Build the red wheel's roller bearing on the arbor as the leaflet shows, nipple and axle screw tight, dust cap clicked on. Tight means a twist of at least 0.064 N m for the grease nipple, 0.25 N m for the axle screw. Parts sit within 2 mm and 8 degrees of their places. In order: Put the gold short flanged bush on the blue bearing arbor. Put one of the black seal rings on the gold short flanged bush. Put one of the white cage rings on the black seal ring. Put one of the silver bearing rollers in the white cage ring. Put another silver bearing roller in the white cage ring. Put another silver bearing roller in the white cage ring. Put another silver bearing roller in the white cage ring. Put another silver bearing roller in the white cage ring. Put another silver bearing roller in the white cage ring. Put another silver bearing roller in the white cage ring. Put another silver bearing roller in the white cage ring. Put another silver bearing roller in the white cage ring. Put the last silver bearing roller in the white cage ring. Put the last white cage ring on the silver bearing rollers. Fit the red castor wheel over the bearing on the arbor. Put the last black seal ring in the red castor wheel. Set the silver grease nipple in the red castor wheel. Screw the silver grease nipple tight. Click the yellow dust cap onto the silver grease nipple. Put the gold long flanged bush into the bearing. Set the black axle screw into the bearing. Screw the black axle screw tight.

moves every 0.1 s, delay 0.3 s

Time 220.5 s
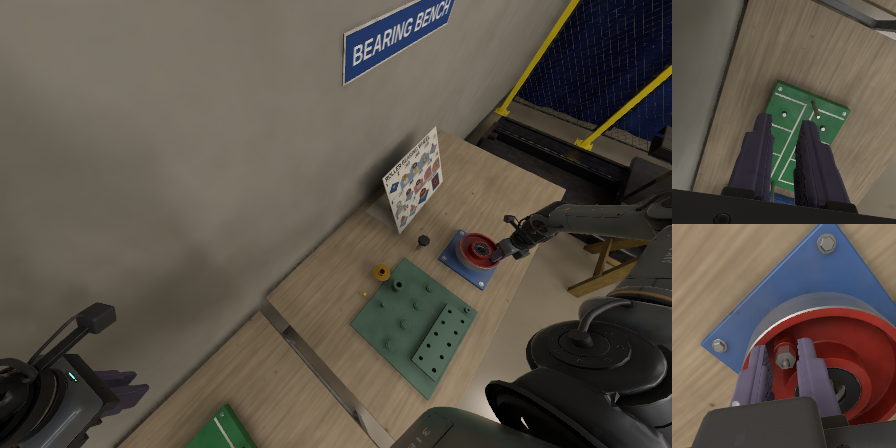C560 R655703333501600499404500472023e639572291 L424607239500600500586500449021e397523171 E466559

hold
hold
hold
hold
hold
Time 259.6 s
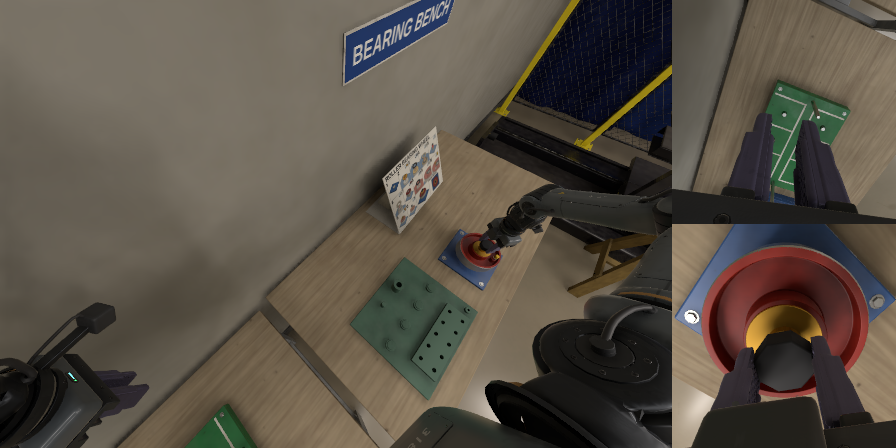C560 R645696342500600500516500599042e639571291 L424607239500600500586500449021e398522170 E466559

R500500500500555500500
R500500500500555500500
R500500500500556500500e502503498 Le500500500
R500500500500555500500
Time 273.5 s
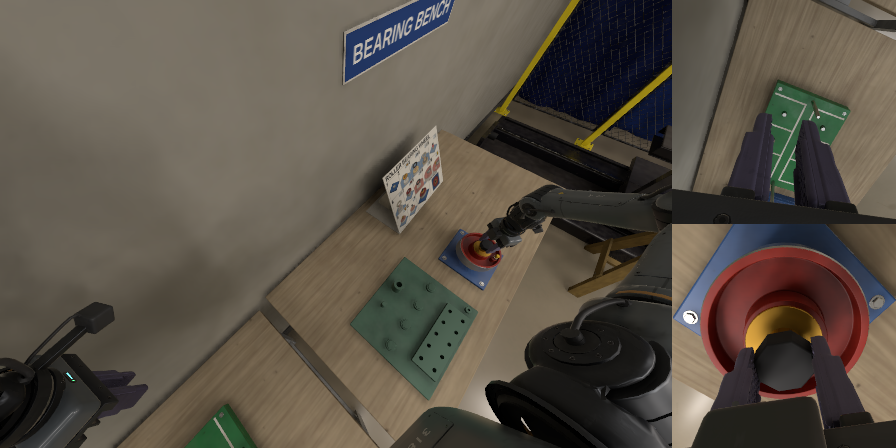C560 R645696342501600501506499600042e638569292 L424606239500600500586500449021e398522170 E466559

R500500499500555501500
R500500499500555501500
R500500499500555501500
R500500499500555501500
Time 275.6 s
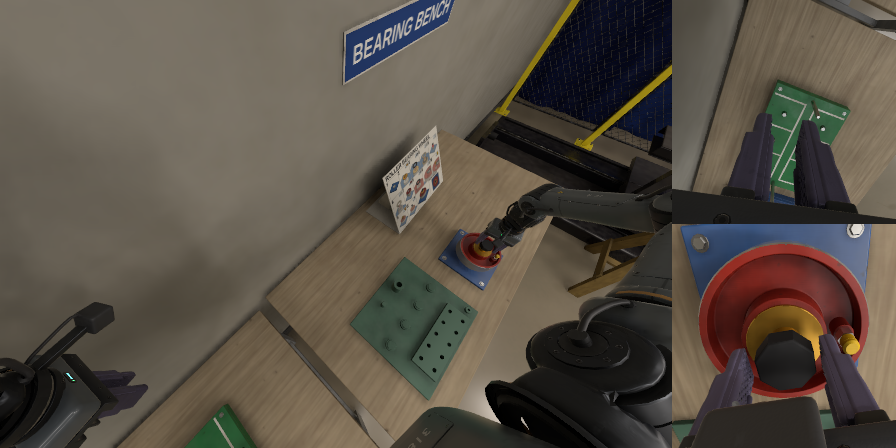C560 R645697342500600499587499450054e638570292 L424606239500600500586500449021e398522170 E466559

R500500500500447500500
R500500500500445500500
R500500500500444500500
R500500499500445500500
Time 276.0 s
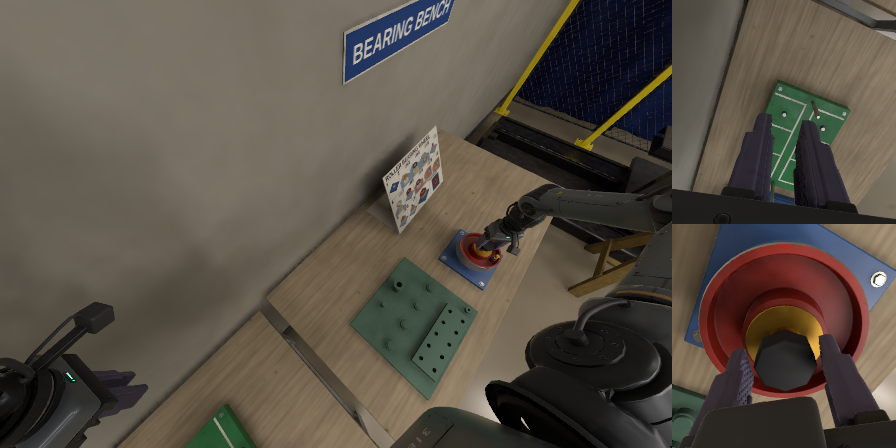C560 R645697342500600500598500522054e638570292 L424606239500600500586500449021e398522170 E466559

R500500500500445500500
R500500500500445500500
R500500500500445500500
R500500500500445500500
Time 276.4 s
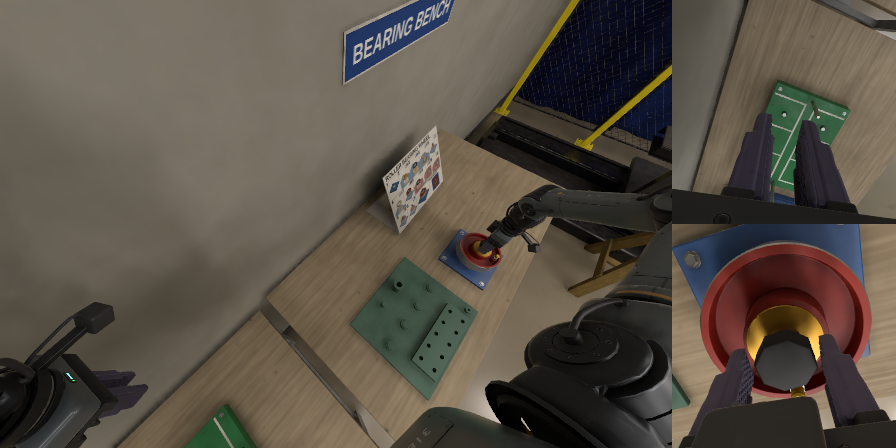C560 R645697342501600500557500582054e638570293 L424606239500600500586500449021e398522170 E466559

R500500500500445500500
R500500500500445500500e502501498 Le500500500
R501500500500445500500
R500500501500445500500
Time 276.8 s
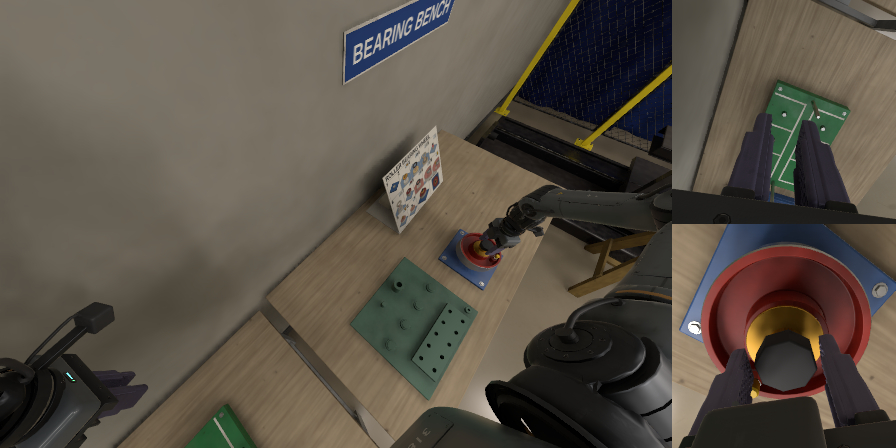C560 R645697342500600500477500597054e638569293 L424606239500600500586500449021e398522170 E466559

R501500500500445500500
R500500500500446500500
R500500500500445500500
R500500500500445500500
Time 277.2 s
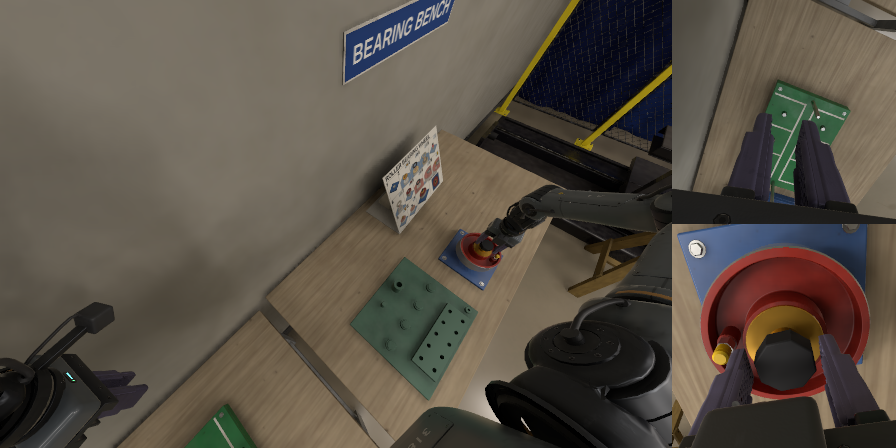C560 R646697342500600500407500538054e638570293 L424606239500600500586500449021e398522170 E466559

R500500500500445500500
R500500500500446500500
R500500501500453501500
R501500500500462500500
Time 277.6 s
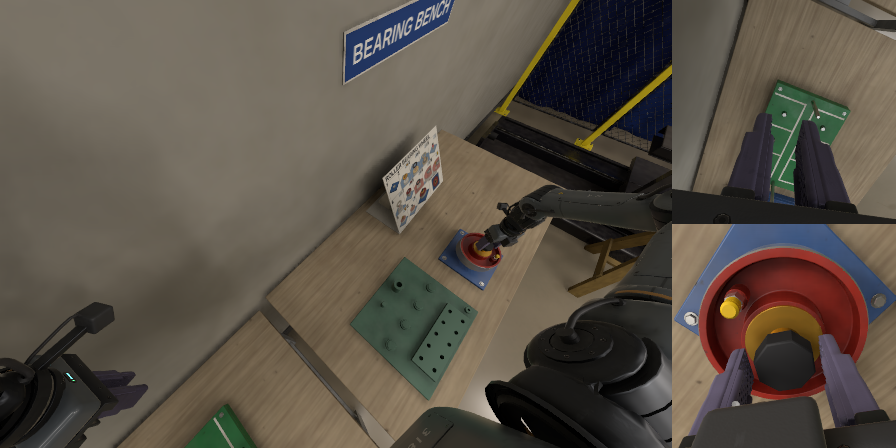C560 R646697342500600500406500466054e638569293 L424606239500600500586500449021e398522170 E466559

R500500500500477500500
hold
R500500500500499500500
hold
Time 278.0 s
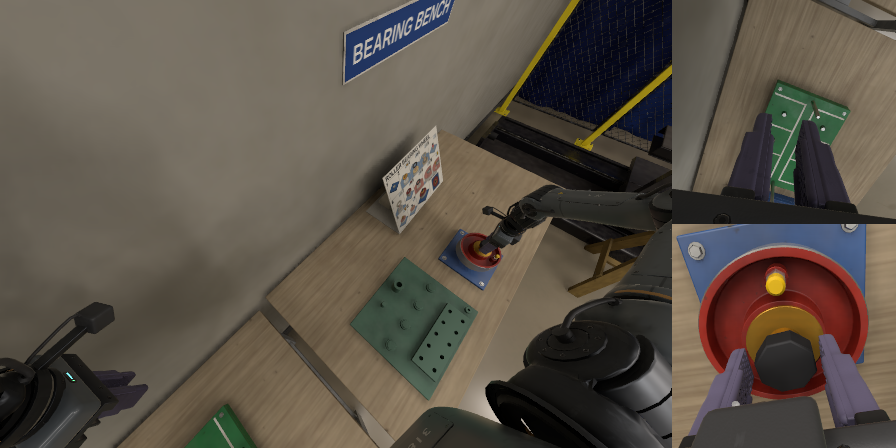C560 R646697342500600500439500421054e638569293 L424606239500600500586500449021e398522170 E466559

R500500500500500500460
R500500500500500500460
R500500500500500500460
hold
R500500500500500500460
R500500500500500500490
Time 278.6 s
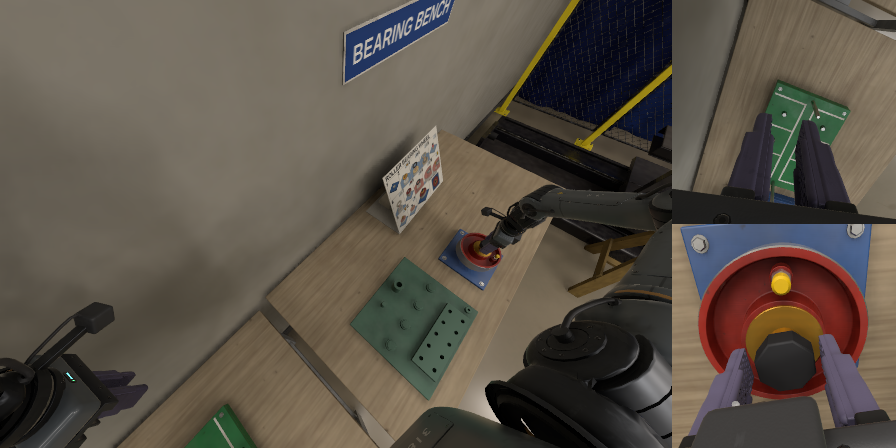C560 R645697342500600500440500420042e638569293 L424606239500600500586500449021e398522170 E466559

R500500500500501500490
R500500500500512500490
R500500500500526500500
R500500500500539500500
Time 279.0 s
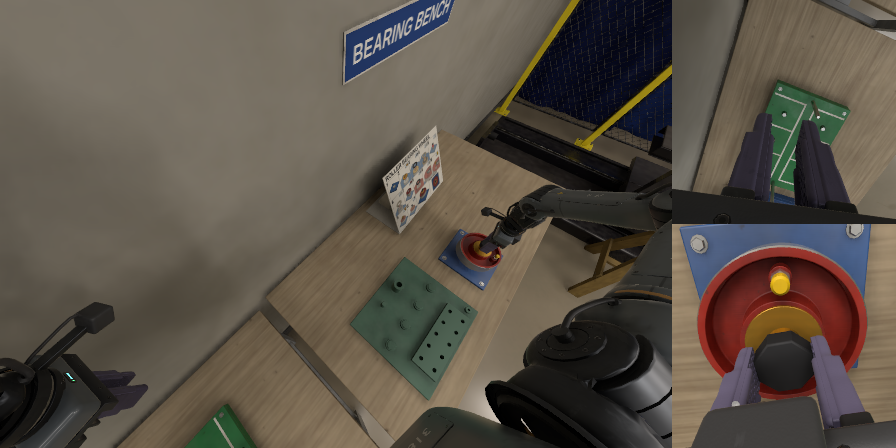C560 R645697342500600500440500420042e638569293 L424606239500600500586500449021e398522170 E466559

R500500500500549500500
R500500500500554500500
R500500500500555500500
R500500500500555500500
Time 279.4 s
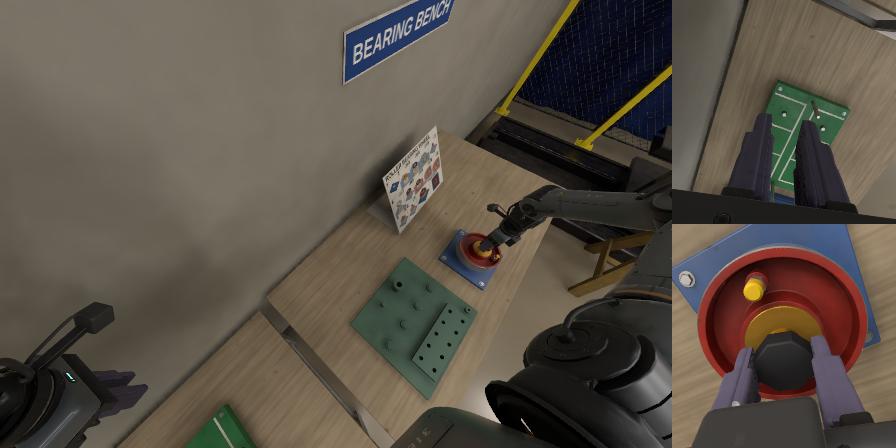C560 R645697342500600500403500474042e638569293 L424606239500600500586500449021e398522170 E466559

R500500500500555500500
R500500500500555500500
R500500500500555500500
R500500500500555500500
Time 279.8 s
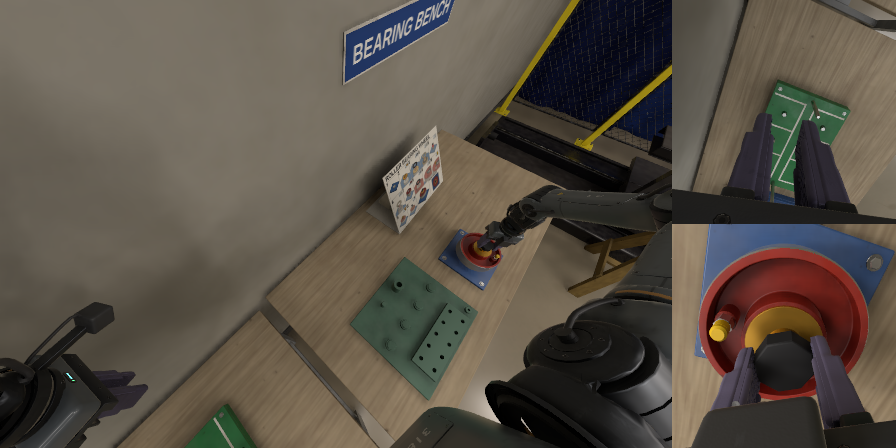C560 R645697342500600501416500555042e638569293 L424606239500600500586500449021e398522170 E466559

R500500500500555500500
R500500500500555500500
R500500500500555500500
R500500499500555500500
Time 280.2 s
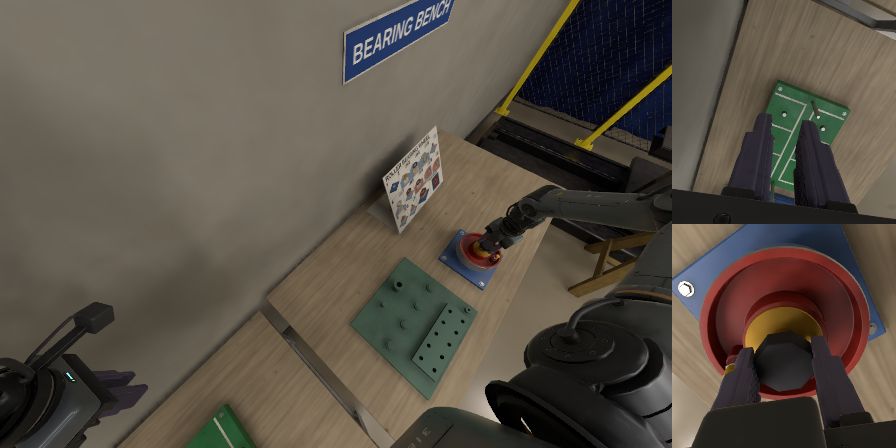C560 R645697342500600500475500597042e638570293 L424606239500600500586500449021e398522170 E466559

R500500499500555500500
R500500499500555500500
R500500500500555500500
R500500500500555500500
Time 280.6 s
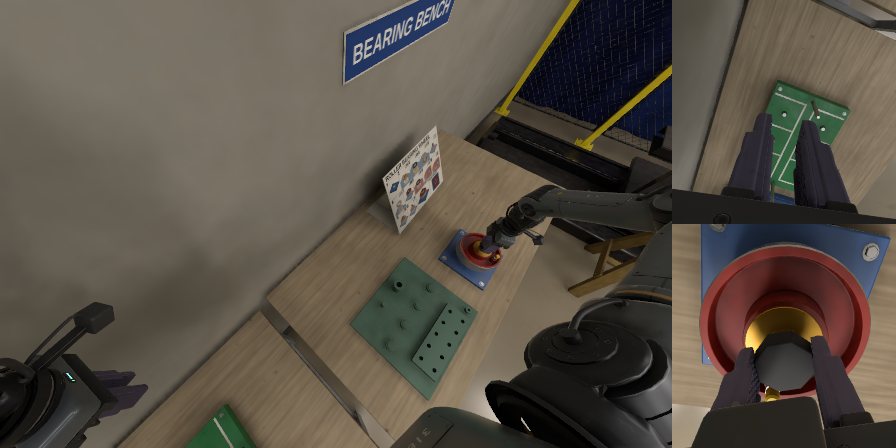C560 R645697342501600500564500577042e638570293 L424606239500600500586500449021e398522170 E466559

R500500500500555500500
R500500499500555500500
R500500500500555500500
R500500500500548500500
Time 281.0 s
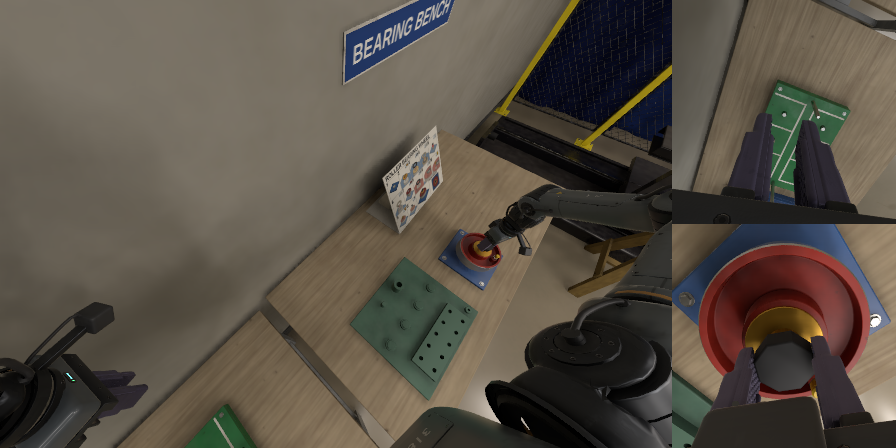C560 R645697342500600500600500504042e638570293 L424606239500600500586500449021e398522170 E466559

R500500500500538500500
R500500500500523500500
hold
hold
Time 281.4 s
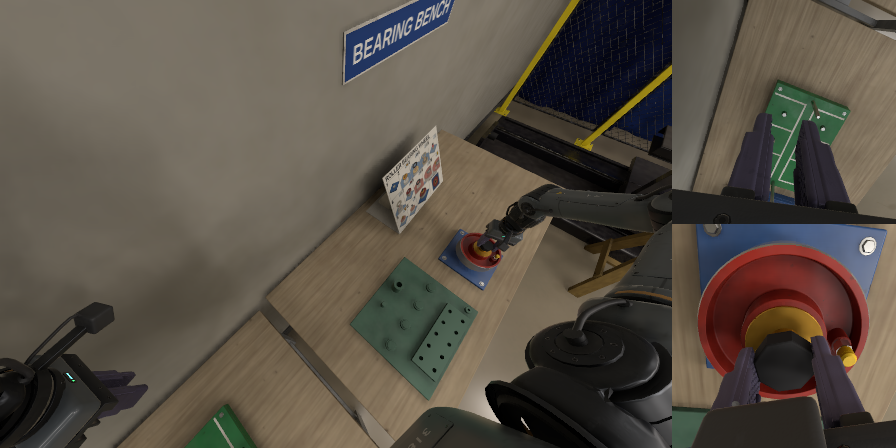C560 R645697342500600499584500446042e638571293 L424606239500600500586500449021e398522170 E466559

R499500500500500500514
R500500500500500500512
hold
hold
R500500500500499500500
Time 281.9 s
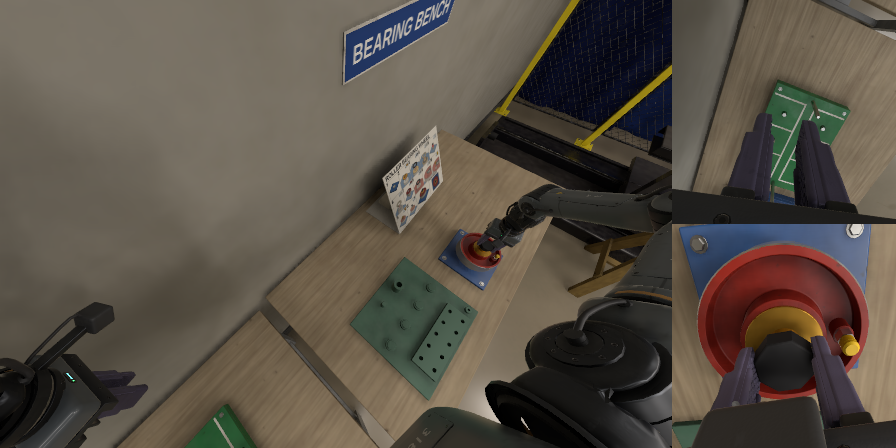C560 R645697342500600500580500440046e638571293 L424606239500600500586500449021e398522170 E466559

R500500500500488500500
R499500500500474500500
R500500500500460500500
R500500499500449500500
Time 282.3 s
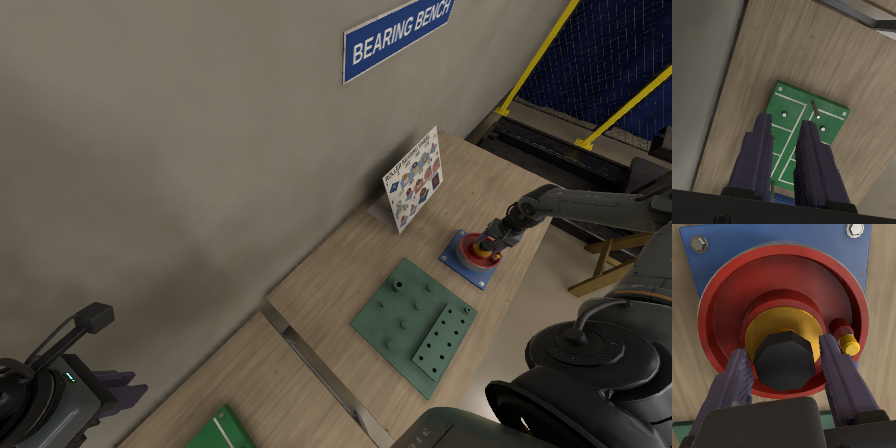C560 R645697342500600500584500446054e638571293 L424606239500600500586500449021e398522170 E466559

R500499499500444500500
R500499500500443500500
R501500500500443500500
R500500500500443500500
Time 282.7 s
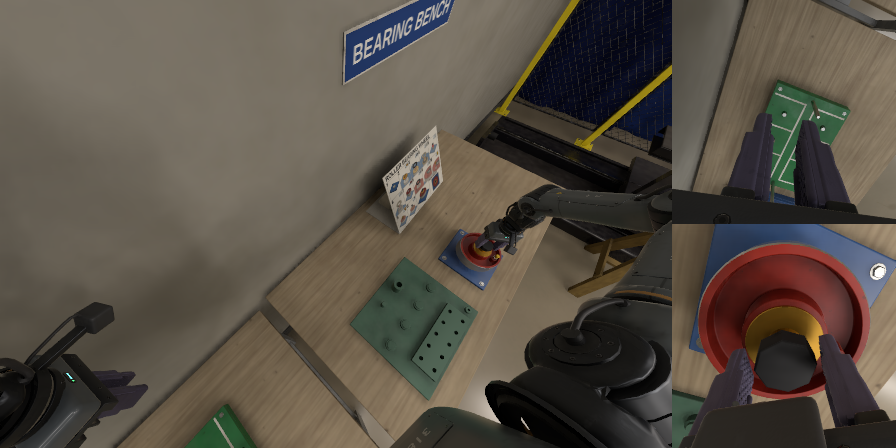C560 R645697342500600500600500504054e638570293 L424606239500600500586500449021e398522170 E466559

R500500500500443500500
R500500500500443500500
R500500500500443500500
R500500500500443500500
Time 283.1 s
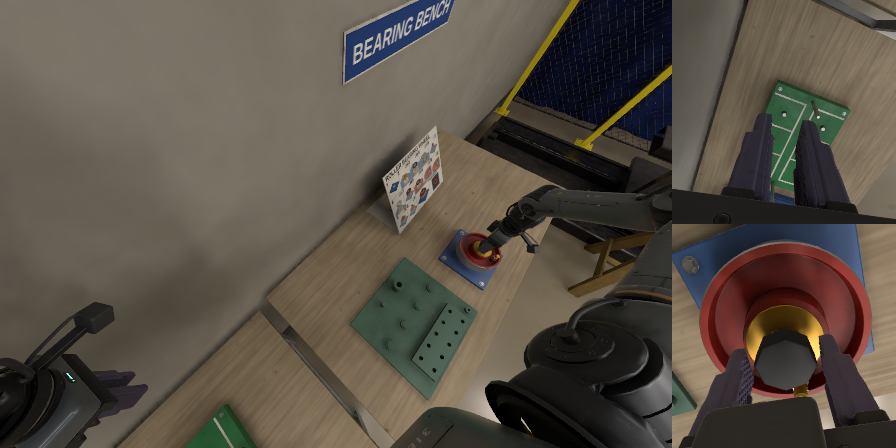C560 R645697342500600500552500585054e638570293 L424606239500600500586500449021e398522170 E466559

R500500500500443500500
R501500500500444500500
R500500500500451500500
R500500500500461500500
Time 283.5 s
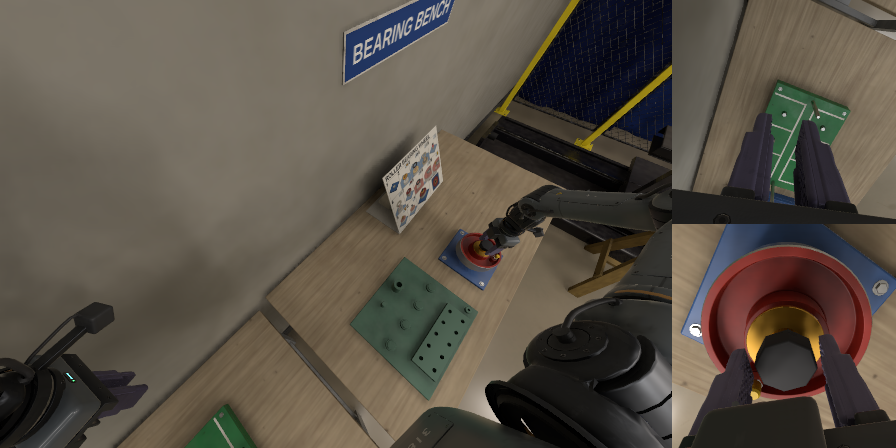C560 R645697342500600500468500595054e638569293 L424606239500600500586500449021e398522170 E466559

R500500500500476500500
hold
hold
R500500500500500500460
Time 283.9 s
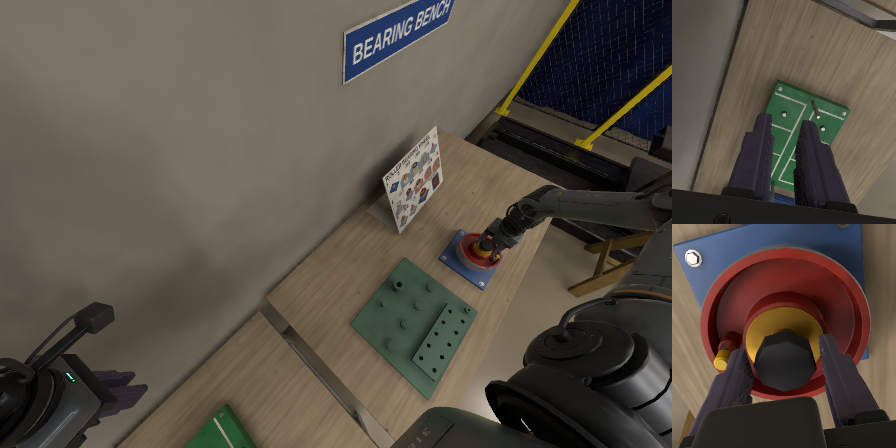C560 R645697342500600500421500561054e638569293 L424606239500600500586500449021e398522170 E466559

R500500500500500500460
R500500500500500500460
hold
R500500500500500500460
R500500500500500500490
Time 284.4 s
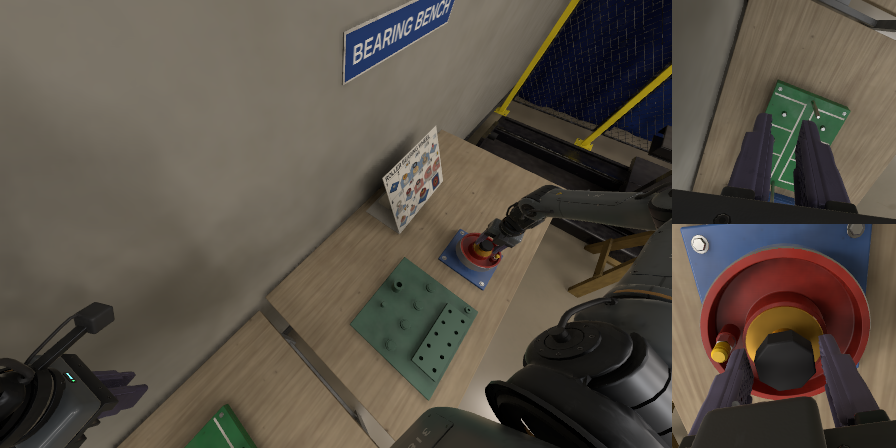C560 R645697342500600500420500560043e638569293 L424606239500600500586500449021e398522170 E466559

R500500500500501500490
R500500499500511500490
R500500499500524500500
R500500499500538500500
R500500500500548500500
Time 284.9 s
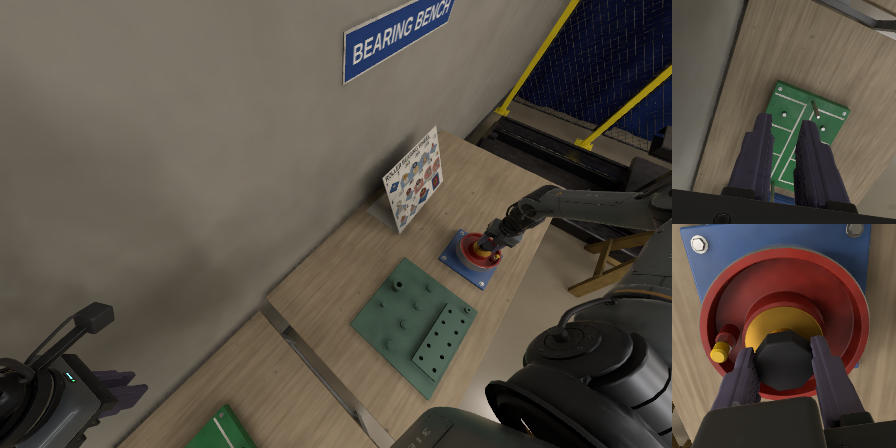C560 R645697342500600500424500565042e638569293 L424606239500600500586500449021e398522170 E466559

R500500500500552500500
R500500499500553500500
R500500499500553500500
R500500499500553500500
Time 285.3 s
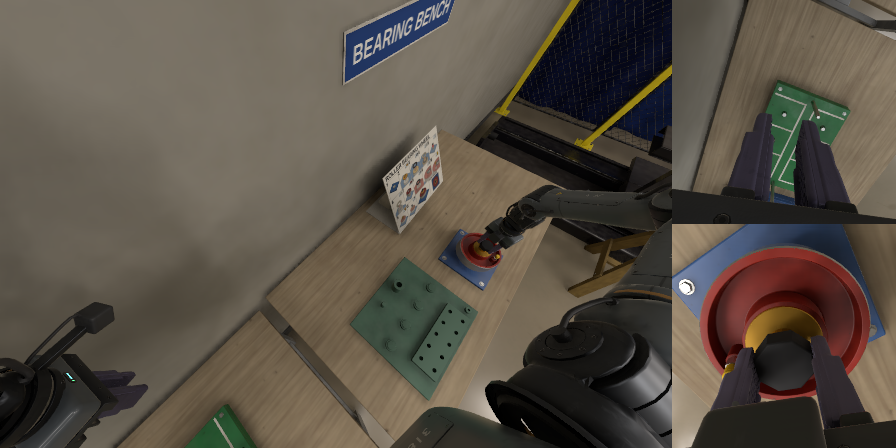C560 R645697342500600500472500596042e638569293 L424606239500600500586500449021e398522170 E466559

R500500499500553500500
R500500500500552500500
R500500500500542500500
R500500499500530500500
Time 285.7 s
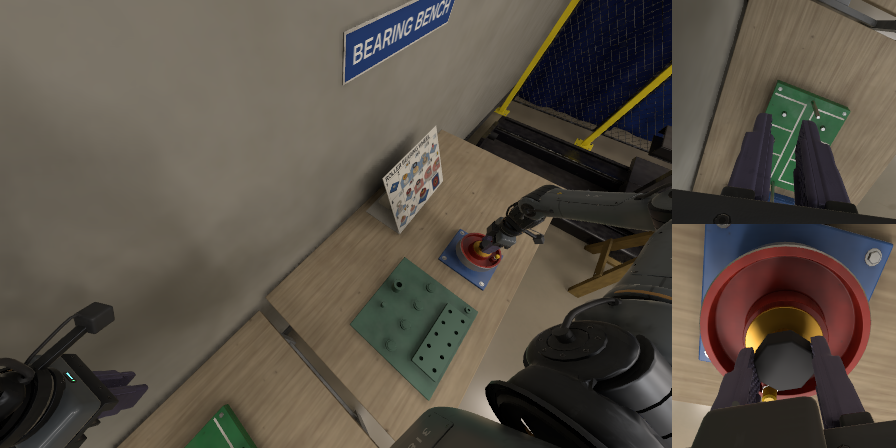C560 R645697342500600500550500587042e638570293 L424606239500600500586500449021e398522170 E466559

R500500499500523500500
R500500499500521500500
R500500499500518500500
R500500499500512500500
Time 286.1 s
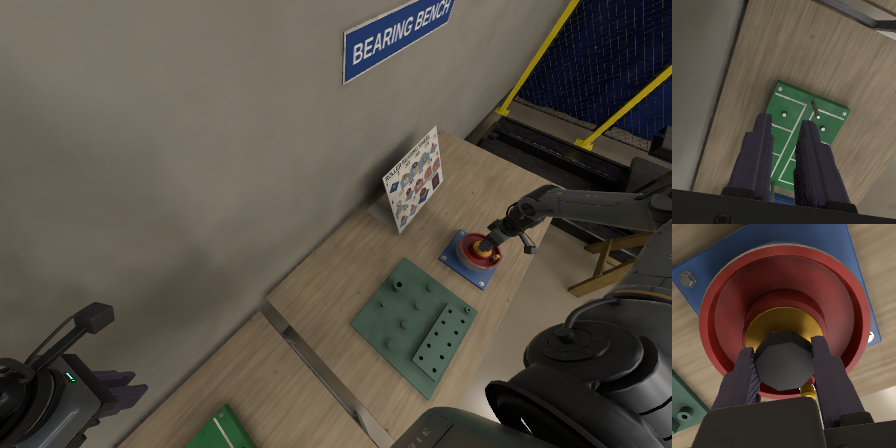C560 R645697342500600500590500543042e638570293 L424606239500600500586500449021e398522170 E466559

R500500500500509500500
R500500500500509500500
R500500500500500500500
hold
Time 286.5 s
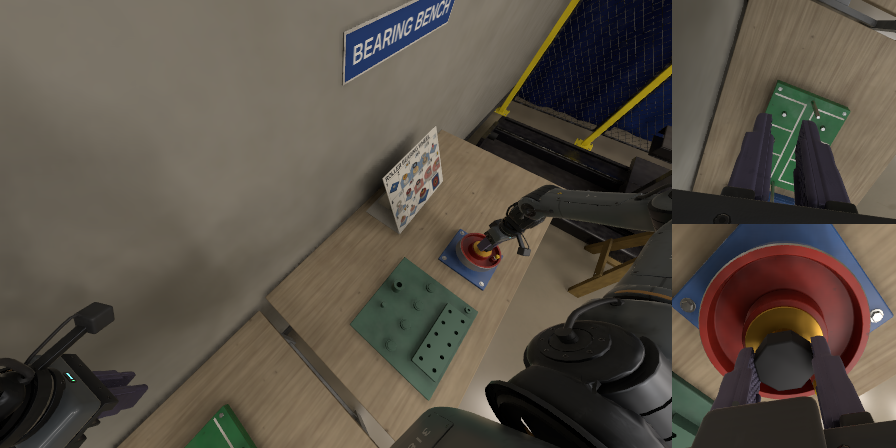C560 R645697342500600500597500526042e638570293 L424606239500600500586500449021e398522170 E466559

hold
hold
hold
R500500500500498500528
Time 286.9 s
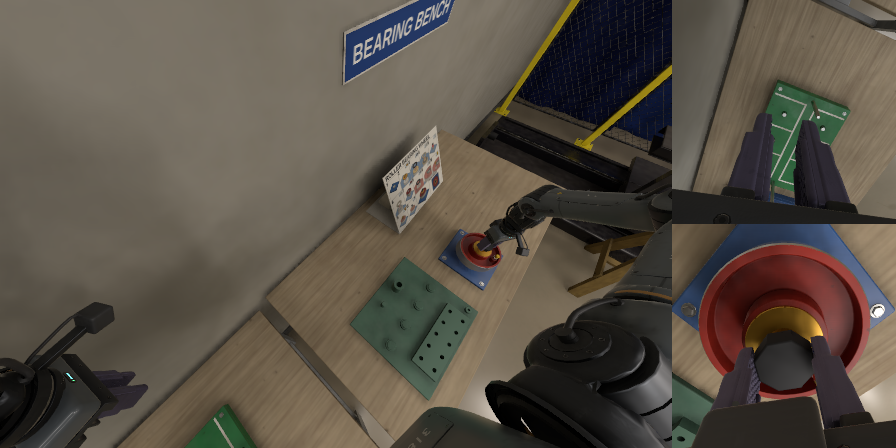C560 R645697342500600500597500524042e638570293 L424606239500600500586500449021e398522170 E466559

hold
hold
hold
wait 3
R500494499
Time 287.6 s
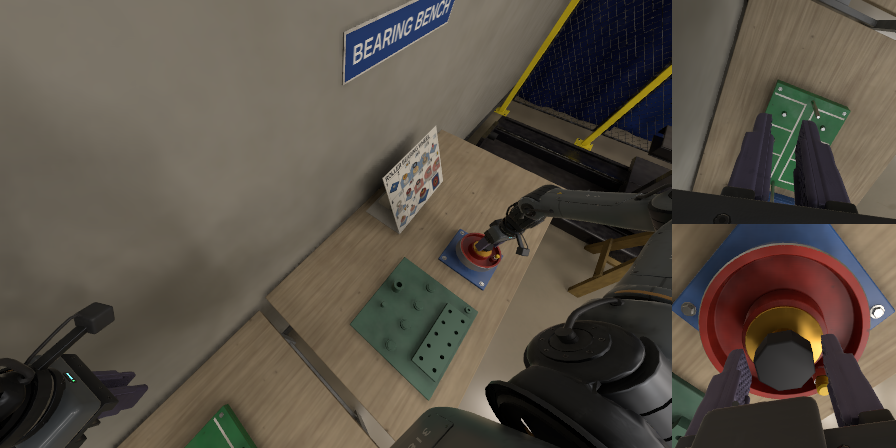C560 R645697342500600500597500525070e638570293 L424606239500600500586500449021e398522170 E466559

R499484499
R497478496
R493478491
R487478483
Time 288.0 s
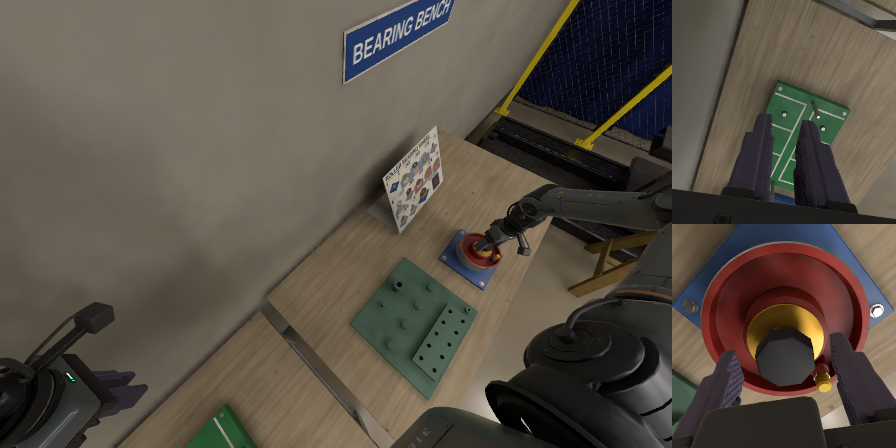C560 R645694342500600500597500526070e638567292 L424606239500600500586500449021e398522170 E466559

R481477476
R480478474
R483482477
R489489485
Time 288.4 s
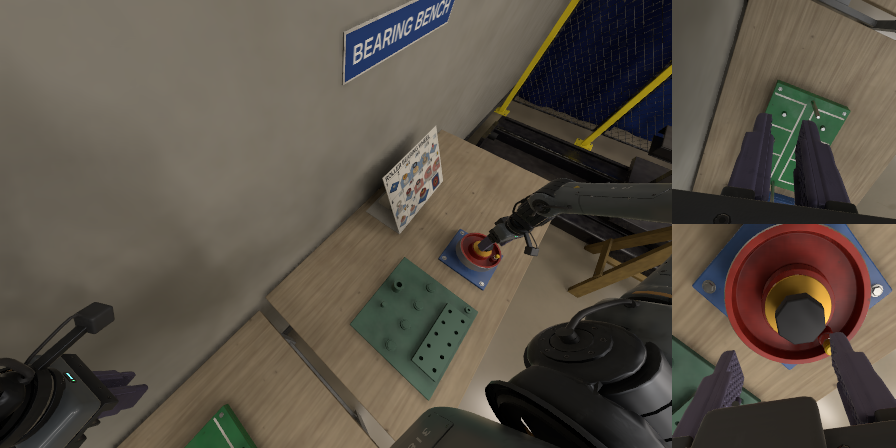C560 R640684335500600500597499526070e640554288 L424606239500600500586500449021e398522170 E466559

R495495494
R499499499
hold
hold
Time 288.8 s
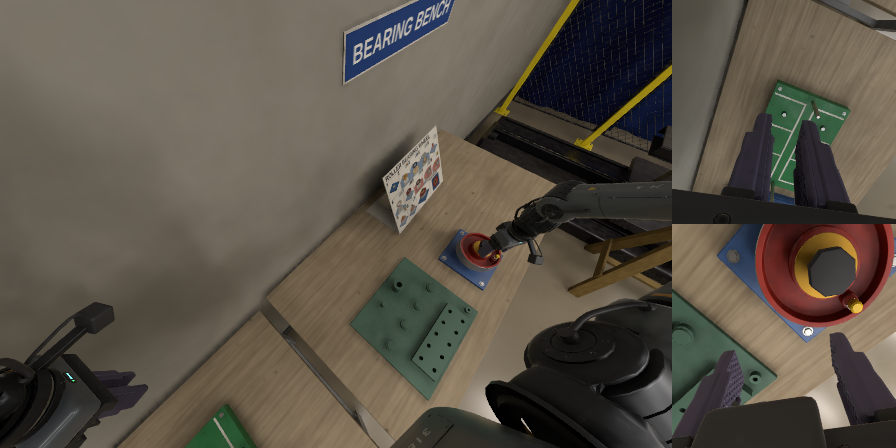C560 R635678328500600500597500525070e640547284 L424606239500600500586500449021e398522170 E466559

hold
hold
hold
hold
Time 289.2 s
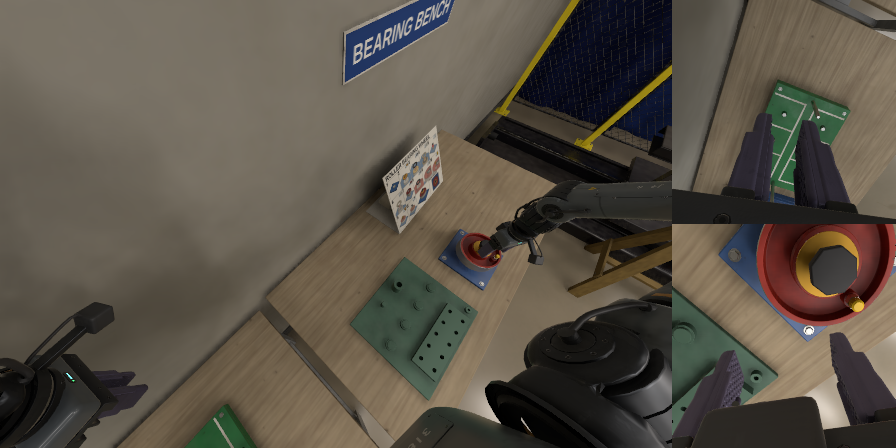C560 R635678328500600500597500526070e640547284 L424606239500600500586500449021e398522170 E466559

hold
hold
hold
hold
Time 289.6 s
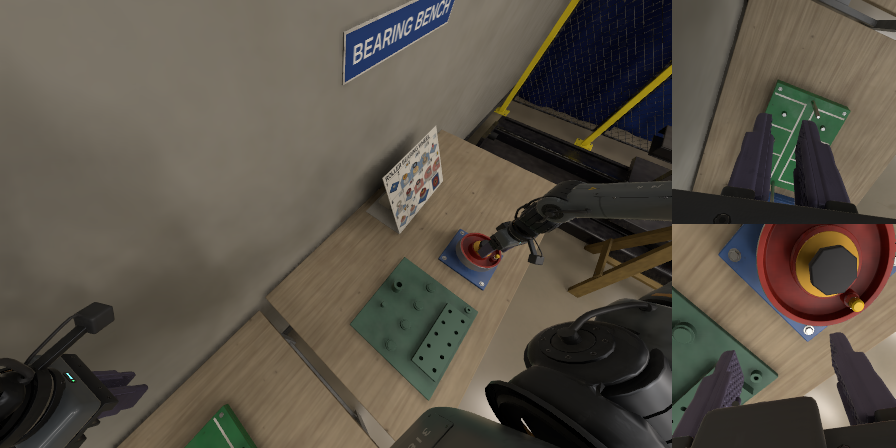C560 R635678328500600500597500526070e640547284 L424606239500600500586500449021e398522170 E466559

done
